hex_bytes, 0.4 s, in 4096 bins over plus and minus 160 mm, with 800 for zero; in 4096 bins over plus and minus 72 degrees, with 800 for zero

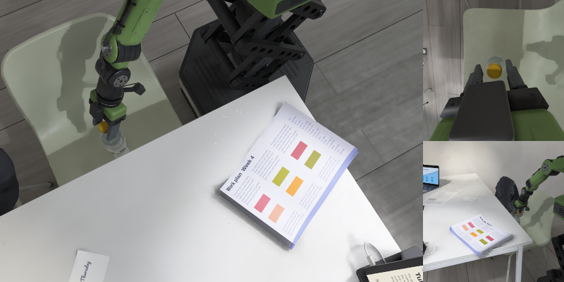R -285 1034 369, -28 90 -32, -68 5 73, 53. Camera 1671, 1 95 31, 100 -1 0

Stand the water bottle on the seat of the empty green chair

8097FD7DD7FD8017FD4B9
